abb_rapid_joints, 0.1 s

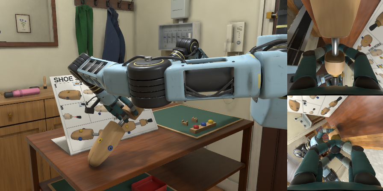R joints 49 47 -38 129 -108 72 38, 441 -50 234, 42 65 -64, -71 -21 -67, 0, tips 19 -5 130, 19 6 130, -19 6 130, -19 -5 131. L joints 82 21 -80 55 -59 95 4, 501 51 147, -40 -51 -76, 83 -55 -6, 11, tips 19 14 130, 19 -14 131, -19 -32 131, -19 31 131. Torso joints 723. Base. Camera 146 790 387, 36 -91 -21, -93 -37 0
T_ROB_R: MoveAbsJ [49.1,46.7,-38.2,129.3,-108.1,71.7,38.0], vmax, fine, tool0;
T_ROB_R: g_MoveTo 0.0;
T_ROB_R: Set_thumb [19.0,-4.8,129.7];
T_ROB_R: Set_index [18.6,6.4,130.5];
T_ROB_R: Set_middle [-18.6,6.5,130.0];
T_ROB_R: Set_ring [-18.6,-4.8,130.9];
T_ROB_L: MoveAbsJ [82.4,21.0,-79.8,55.3,-59.4,94.9,3.8], vmax, fine, tool0;
T_ROB_L: g_MoveTo 11.1;
T_ROB_L: Set_thumb [19.2,13.6,130.4];
T_ROB_L: Set_index [18.6,-13.7,130.5];
T_ROB_L: Set_middle [-18.6,-31.7,130.7];
T_ROB_L: Set_ring [-18.6,31.0,130.6];
Set_torso [722.6];
Set_base [0.0,0.0,0.0];

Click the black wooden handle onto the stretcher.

T_ROB_R: MoveAbsJ [49.2,45.7,-39.2,128.7,-109.4,71.5,38.1], vmax, fine, tool0;
T_ROB_R: Set_thumb [19.0,2.5,126.6];
T_ROB_R: Set_index [18.6,-7.7,123.4];
T_ROB_R: Set_middle [-18.6,-6.9,123.6];
T_ROB_R: Set_ring [-18.6,10.3,123.4];
T_ROB_L: MoveAbsJ [82.4,21.1,-79.7,55.2,-59.2,95.0,3.7], vmax, fine, tool0;
T_ROB_L: g_MoveTo 0.1;
T_ROB_L: Set_thumb [18.8,-4.3,122.5];
T_ROB_L: Set_index [17.6,13.3,115.6];
T_ROB_L: Set_middle [-19.6,0.3,119.7];
T_ROB_L: Set_ring [-19.6,-2.0,117.6];
Set_base [0.1,0.2,0.0];
